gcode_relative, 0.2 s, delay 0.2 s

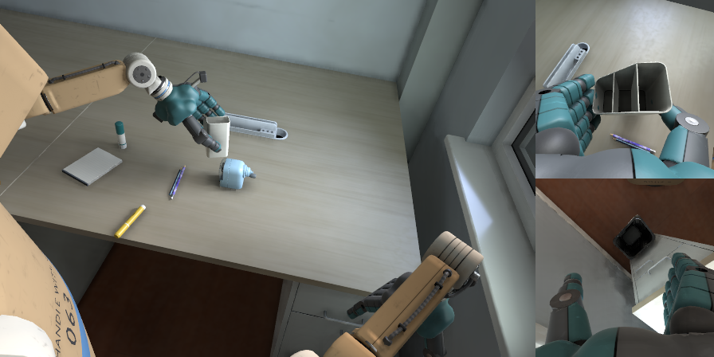R 661 -241 839, 0 0 -100, 0 100 0, 156, tips 0 -96 181, 43 93 184, 14 93 184, -14 93 184, -43 93 184. L 600 470 924, 63 -24 -74, -36 -93 0, 101, tips 0 64 180, 43 -63 183, 14 -63 183, -14 -63 183, -43 -63 183. Camera 132 -358 1616, 48 56 -67, 82 -57 11

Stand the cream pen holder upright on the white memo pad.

T2 G91 G1 X-27.3 Y18.5 Z-0.6 A0.0 B-0.1 C-4.0 S85.8
